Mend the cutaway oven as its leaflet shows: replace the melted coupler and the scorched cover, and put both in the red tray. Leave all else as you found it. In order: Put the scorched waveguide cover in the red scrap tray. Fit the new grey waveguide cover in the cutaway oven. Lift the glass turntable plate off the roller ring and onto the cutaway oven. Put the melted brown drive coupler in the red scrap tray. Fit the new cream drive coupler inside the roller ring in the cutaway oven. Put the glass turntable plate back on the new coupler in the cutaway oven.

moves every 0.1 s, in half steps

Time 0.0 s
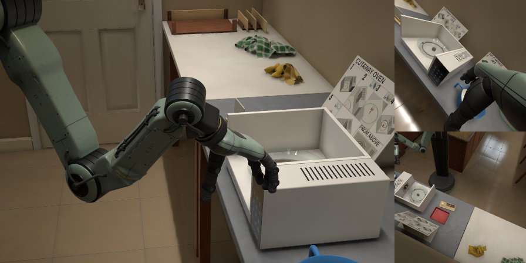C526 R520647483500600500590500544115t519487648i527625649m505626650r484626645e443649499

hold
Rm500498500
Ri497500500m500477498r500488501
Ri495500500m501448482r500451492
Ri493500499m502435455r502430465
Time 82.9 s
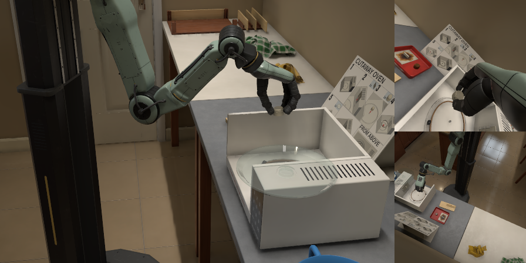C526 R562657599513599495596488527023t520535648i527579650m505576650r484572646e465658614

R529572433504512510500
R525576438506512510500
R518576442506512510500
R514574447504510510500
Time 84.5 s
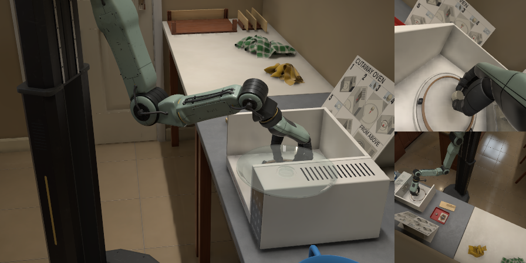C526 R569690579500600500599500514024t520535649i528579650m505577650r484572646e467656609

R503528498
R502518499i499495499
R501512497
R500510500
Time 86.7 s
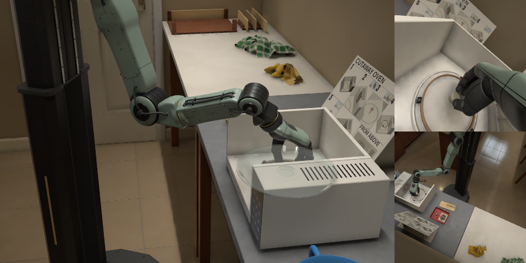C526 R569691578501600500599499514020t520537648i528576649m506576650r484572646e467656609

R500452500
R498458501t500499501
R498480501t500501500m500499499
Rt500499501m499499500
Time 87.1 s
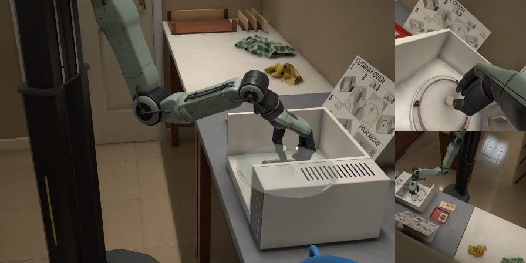C526 R569683578501600500599499514020t520537648i527575650m506576650r484576646e469656608

hold
hold
R518508506494500499500t500503500i500498500m500497500r500496500
R535516511487500498500t500506500i500496500m500495500r500494500
R541520513486500499500m500495500
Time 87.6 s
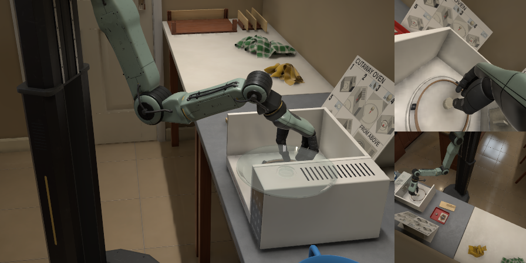C526 R573685579501600496599500514015t520539649i527573650m505573650r484573646e470655609

R541522510485500498500t500505500i500496500m500495500r500495500
R539522509485500498500t500504500i500496500m500496500
R530522510486500497500i500496500
R519522507t500504499i500499500
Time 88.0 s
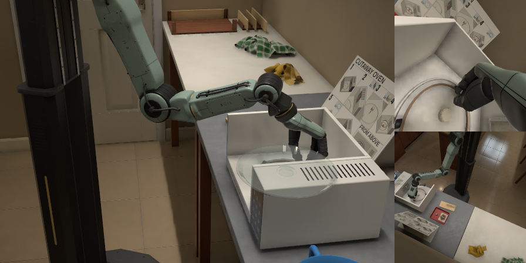C526 R581689581502599485599500514005t520545649i527569650m505568650r484568646e474654611

R509524504496500498500t500501500i500499500
R504522502i500499500
R501522502t500499500
R504514500500500500500
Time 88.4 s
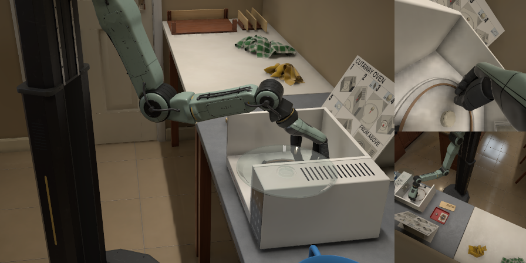C526 R583695581502599483599500514003t520546649i527567650m505567650r484568646e473655612

R510504501
R511500503
R510498501
R502488499
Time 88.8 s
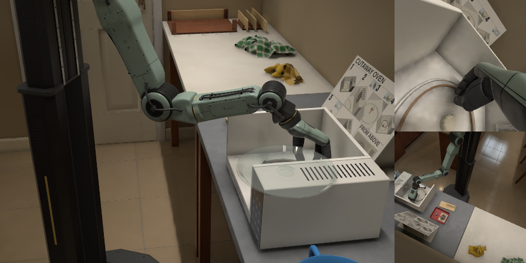C526 R585695582502599483599500514003t520545648i527567650m505567650r484568646e475654611

R493478500
R487468501
R487464501
R493476500
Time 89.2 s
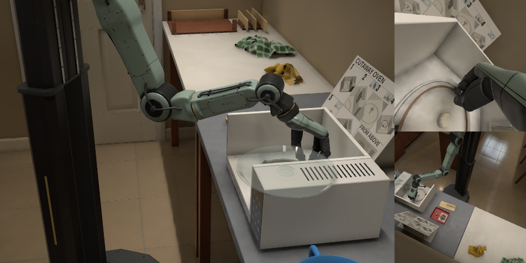C526 R583690582503599483599500514003t520545648i527567650m505567650r484568646e474654611

hold
hold
hold
R457488491507496489500t500498500i500502500m500502500r500502500
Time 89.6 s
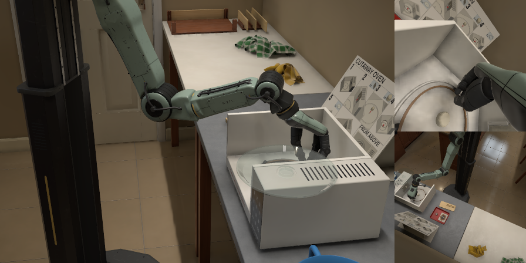C526 R583688582503599483599500514003t520545648i527567650m505567650r484568646e474654611

R412476484516494476500t500494500i500506500m500506500r500505500
R393474479519494470500t500491500i500509500m500509500r500508500
R393476479519494470500t500489500i500511500m500511500r500509499
R397480481515494472500t500488500i500511500m500511500r500510500
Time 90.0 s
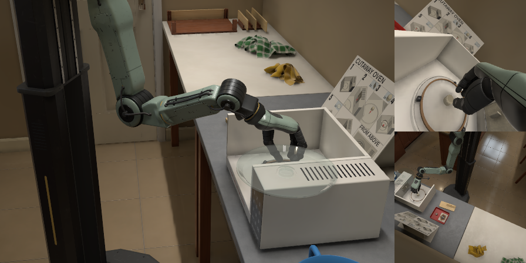C526 R563682578524597496596477517020t520537648i527576650m505576650r484576646e453660615

R403484484514494473500t500490500i500509500m500509500r500510500
R404484486513496471500t500494500
R403480484511498472500
R407478482509498473500
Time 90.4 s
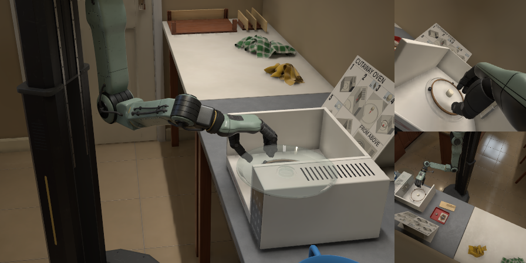C526 R545678576543590505589457517038t520528648i527584650m505585650r484585646e437662625

R412480479508498471500
R417482472507498470500
R423484463507500470500
R427486451507502470500
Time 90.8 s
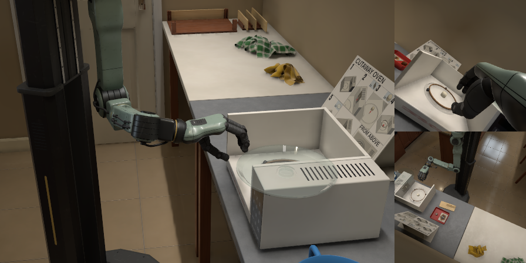C526 R525672569565576510574434514038t519527648i527584650m505585650r484586646e434662632

R432486439504502469500
R440482429503502467500
R449482426505502466500
R459484422505500466500
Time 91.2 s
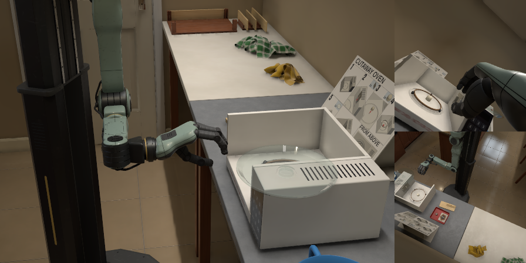C526 R512667555582556511555417511038t519527648i527584650m505585650r484586646e437662625

R466488418503500467500
R476490416503502467500
R492492418504502469500
R507494423505500471500
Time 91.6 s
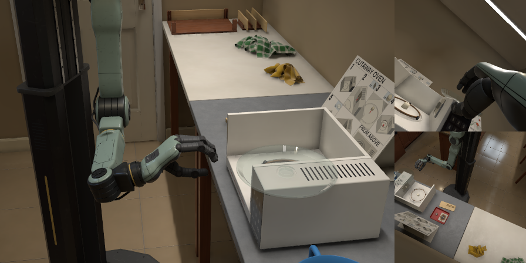C526 R507663537594533512532406508038t519527648i527584650m505585650r484586646e438660607

R522496432507500472500
R533496440506500475500
R538498448505502478500
R540502459506502480500
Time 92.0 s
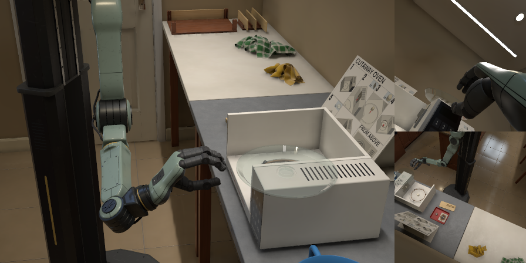C526 R512662525598514514514401504038t519527648i527584650m505585650r484586646e442655588

R532504471505500485500
R517502485
hold
hold
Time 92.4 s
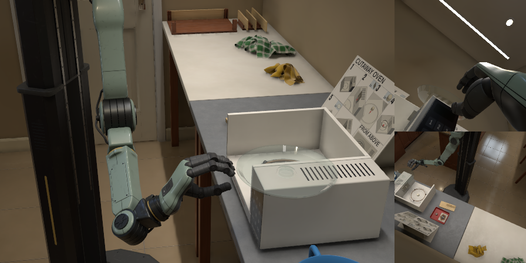C526 R518662519599505514505400501038t519527648i527584650m505585650r484586646e445652581

hold
R516504499500502500500
R534506498501502497500
R539506499
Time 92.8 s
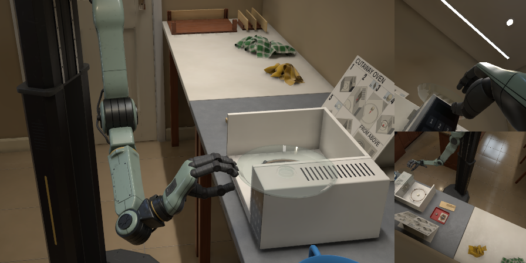C526 R521662519599504513504400501038t519527648i527584650m505585650r484586646e447651580

R536508501
R530506503
R522504501500500500500
R515504502
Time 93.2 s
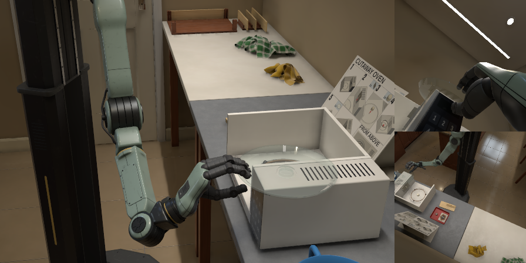C526 R528664519599503513503400501038t519527648i527584650m505585650r484586646e451649577

R513502502500500500500
hold
R503500501
Rt500502500i500499500m500498500r500498500
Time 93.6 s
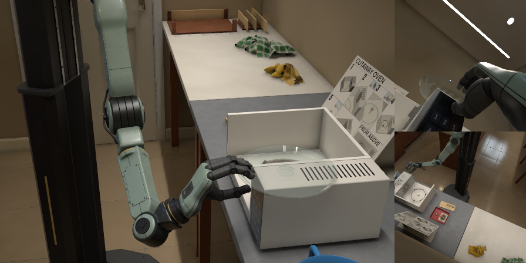C526 R530664520599503513503400501038t519527648i527584650m505585650r484586646e451649577

Rt500505500i500496500m500495500r500495500
Rr500495500
Rt500504500i500496500m500495500r500495500
Rt500503500i500496500m500495500r500495500
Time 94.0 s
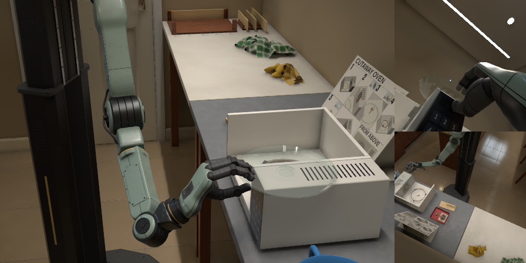C526 R530664520599503513503400501028t520533648i527580650m505579650r484580646e451649577

Rt500503500i500496500m500495500r500495500
Rt500503500i500496500m500495500r500495500
Rt500504500i500496500m500495500r500495500
Ri500496500m500495500r500495500
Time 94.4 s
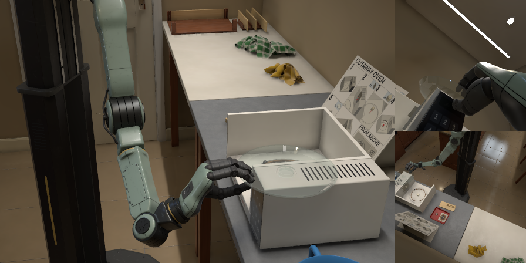C526 R530664520599503513503400501019t520536648i527575650m505573650r484574646e451649577

Rt500504500i500496500m500494500r500497500
Rt500504500i500496500m500494500r500500499
Rt500504500i500496500m500494500
Rt499504500i500496500m500500499
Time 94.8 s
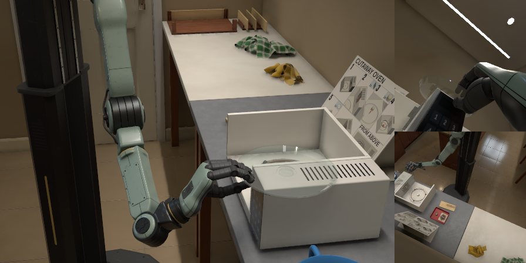C526 R530664520599503514503400501009t520541648i527570650m505568651r484574645e451649577

Rt499504500i500496500
Rt500504500i500495500
Rt500504500i500500499
Rt500504500i500500499
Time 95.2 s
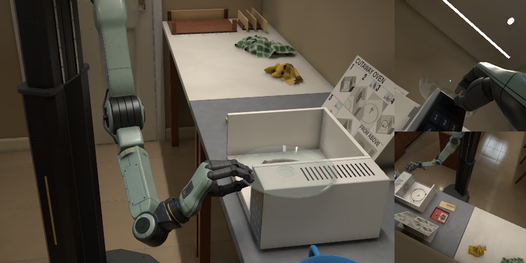C526 R530664520599503514503400501005t520545649i527569651m505569650r484574645e451649577

Rt500504500
Rt500504500
Rt500503499i500498500m501499500
Rt501513495i500492497m501496498r500498500
Rt503522490i499487495m501493497r500497499
Rt503524490i499486495m500492497r501496499
Ri499487495
hold
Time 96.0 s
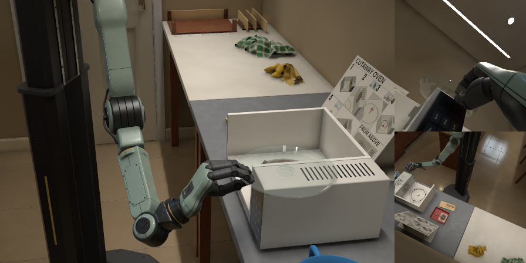C526 R530664520599504513504400501000t520550648i527568649m505568649r484573645e451649577

R498496501502500492500r500497499
R498490501502500485500
R497482499501500486500
R496478498499500487500
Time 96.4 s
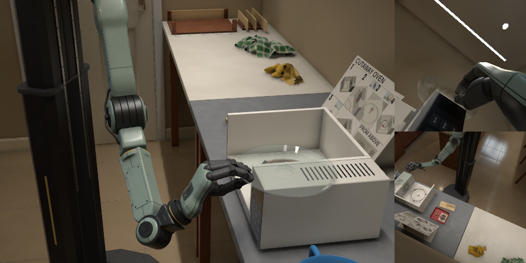C526 R530662520599496513496400500000t519549648i527568649m505567649r484573645e453647575

R496470500497500488500
R495462503496500490500
R496458512496500490500
R495460526497500488500
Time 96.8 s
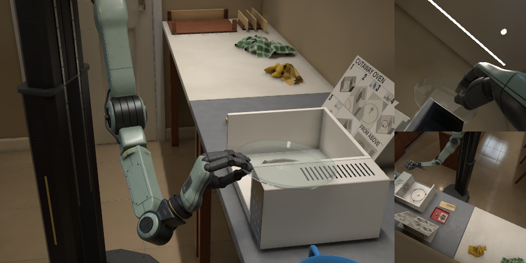C526 R529655520599492514491400503001t519548648i527570649m505567649r484573645e452649578

R498474553498500489500
R498488577
R497494586500500496500
R497494586
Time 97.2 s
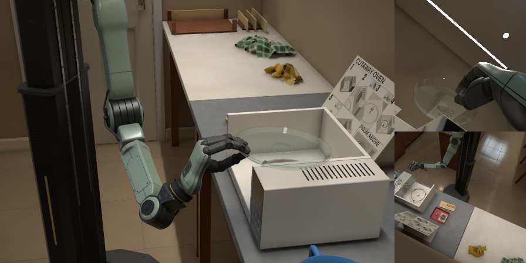C526 R529652535599491514490401504001t519548648i527570649m505567649r484573645e448657596

R498494584
R498496581500500493500t504524490i500485495m501496498r500496499
R501496582499500494500
R502498583
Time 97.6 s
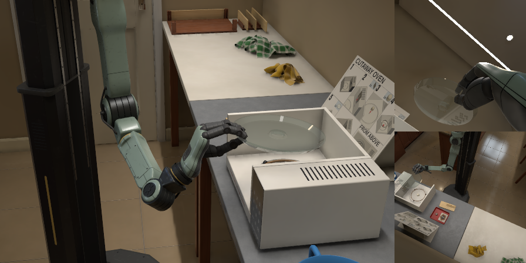C526 R529652553599491513490401505002t519548648i527570650m506567649r484573646e442661613

R501500582
R500504575
R497518560r500495498
R495530545500498496500
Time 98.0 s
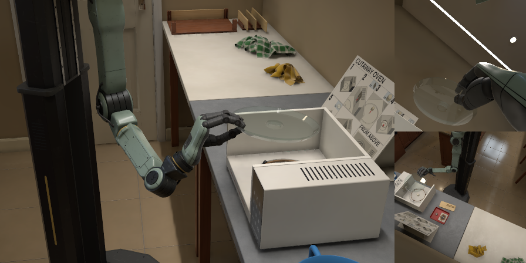C526 R529654569599491513490401506002t520548648i527570650m506567649r484574646e437662626

R494538536
R496536531
R497522518
hold
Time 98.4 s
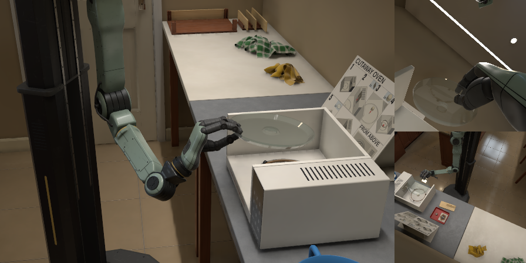C526 R528661576599491514490401506002t520548648i528570650m506567649r484573646e435662628

hold
R499496498501500494500
hold
hold
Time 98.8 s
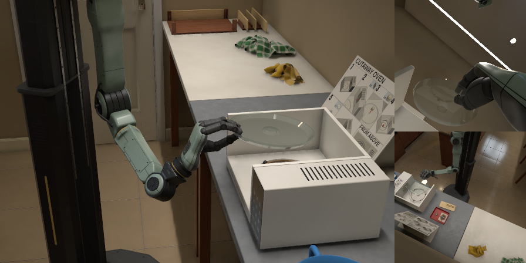C526 R528661576599490514489401505002t520548648i528570650m506567649r484573646e435662628

hold
R500498500501500494500
R504516500
R513550502505498497500
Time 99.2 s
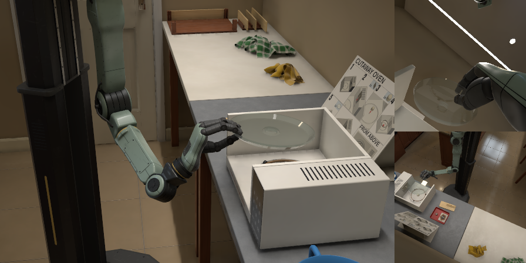C526 R529663576599490514489401505002t520548648i527570650m506567649r484573646e436662627

R520570502509498499500
R525570503509500499500
R528554504506500499500m500497499r501495498
R532532502503498501500
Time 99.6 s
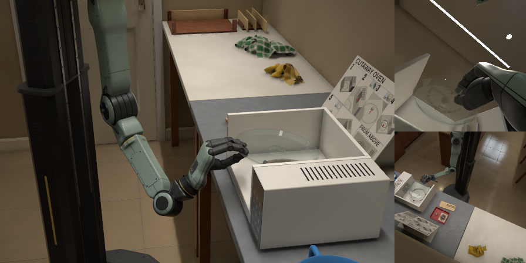C526 R534678576599490514490401499002t520547648i528570650m506567649r484573646e442662618

R536516497501498502500
R536508494500500500500
R533506496498500501500
R527508498499500503500
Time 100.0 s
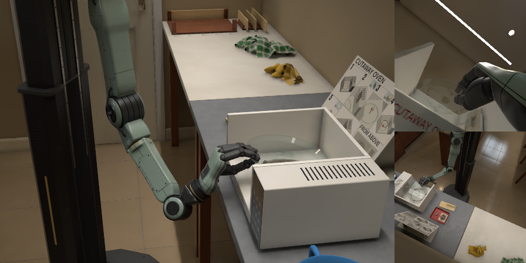C526 R541681575599493514493400499002t520547648i528570650m506567649r484573645e447661613

R516512499500500507500
R504512500499500510500
R497510499497500511500
R497510499498500513500
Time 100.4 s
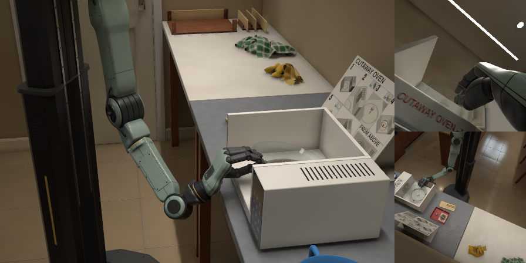C526 R545686575599503514503400501002t520547648i528570650m506567649r484573645e446661614

R500508500499500514500
R500508500498500515500
R500506500497502518500
R500504500498502520500t504525489i499489496
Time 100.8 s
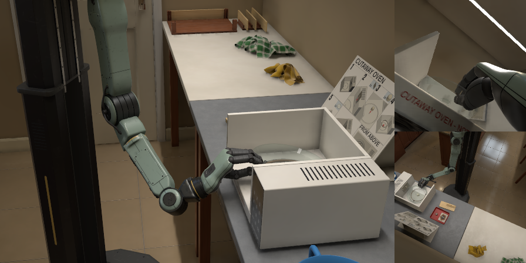C526 R545688575597518514517402503000t520548648i527566649m506567649r484571645e442662619

R498504501496500521500
R499504498496500521500
R500504500498500520500
R501504502496500521500
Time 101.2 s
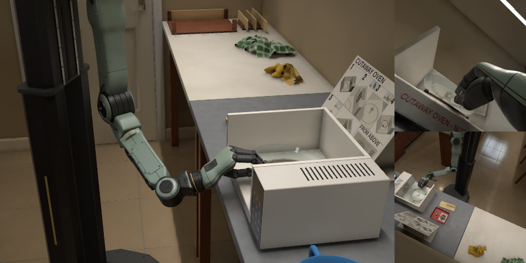C526 R545690575593533514533406505000t520548648i527567649m506567649r485569644e438662623

R503504501496502521500
R503504501496502521500
R503504501496500521500
R502504499498500523500
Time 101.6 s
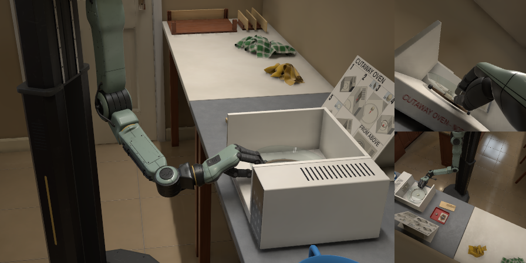C526 R545692575588546512546411507001t520547648i527566649m506567649r485568644e436662627

R504504500498500523500t502514495i500495498m500498499
R506500501t500501500i500500501m500499500
R505496504t500501500i500501501m500500499r500501500
R505492504t500502499i500502500m500501500r500502500
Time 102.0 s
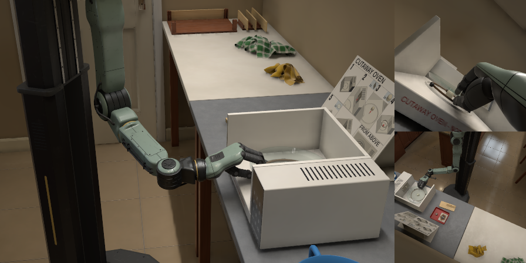C526 R546693575582556512555417508006t520542650i527567649m506567649r485568644e435662628

R502492503i500502499m500502500
R496494500t500503499m500502501r500502500
R492496498t500498499i500506501m500505501r500505500
R489498497t500493498i500510501m500509500r500510501
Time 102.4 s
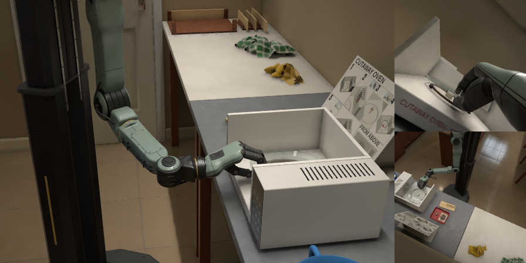C526 R545692575582556512556417508011t520540650i527570649m506570649r485571644e435662629

R489498497t500493498m500508500
R489500497t500494498i500505500m500504500r499505501
R487500498i500501500
R487500498t499499500r499499501
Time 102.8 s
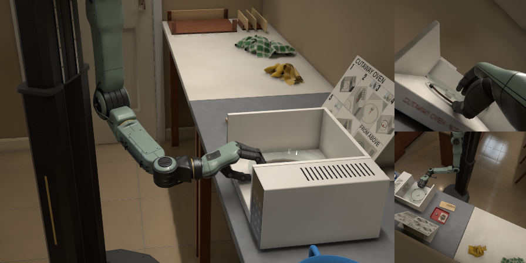C526 R543692575582556512556417508028t520531647i527578649m505577649r484580645e434662630

R486500497t499502500
R483502496t500503501
R479500496m500501500
R475496497
